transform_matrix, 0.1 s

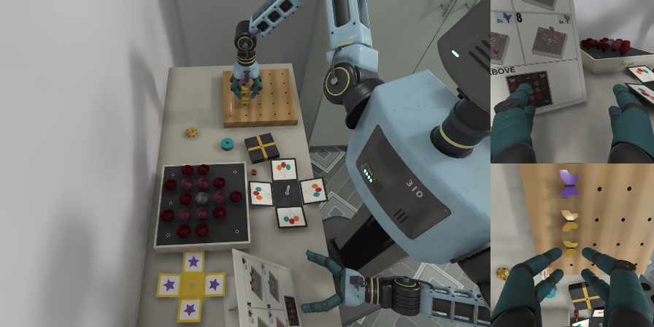R 182 -581 866, 0 0 -100, -94 34 0, 28, tips 18 -22 131, 19 22 131, -19 22 131, -19 -21 131. L 274 63 816, 80 -54 -26, -56 -83 0, 112, tips 19 66 131, 19 -66 131, -19 -66 131, -19 66 131. Base. Camera 483 142 1642, -20 -49 -85, -92 39 -1
right matrix: -0.342 -0.940 0.002 0.182 -0.940 0.342 0.003 -0.581 -0.004 -0.001 -1.000 0.866; gripper: 0.028; thumb: 0.018 -0.022 0.131; index: 0.019 0.022 0.131; middle: -0.019 0.022 0.131; ring: -0.019 -0.021 0.131
left matrix: 0.216 -0.561 0.799 0.274 -0.147 -0.828 -0.542 0.063 0.965 0.000 -0.261 0.816; gripper: 0.112; thumb: 0.019 0.066 0.131; index: 0.019 -0.066 0.131; middle: -0.019 -0.066 0.131; ring: -0.019 0.066 0.131
base: 0.000 0.000 0.000

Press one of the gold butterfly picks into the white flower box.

right matrix: -0.342 -0.940 0.002 0.183 -0.940 0.342 0.003 -0.579 -0.003 -0.001 -1.000 0.861; gripper: 0.031; thumb: 0.018 -0.024 0.131; index: 0.019 0.024 0.131; middle: -0.019 0.024 0.131; ring: -0.019 -0.024 0.131
left matrix: 0.217 -0.561 0.799 0.274 -0.145 -0.828 -0.542 0.063 0.965 0.001 -0.261 0.816
